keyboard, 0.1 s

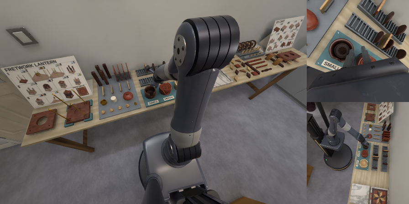R 6 557 533, -18 84 52, 39 -42 82, 24. Base. Head -12 57. Camera 1486, 0 84 54, 100 0 0

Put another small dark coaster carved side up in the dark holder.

> d3 r2 w9 k1 e3 j2
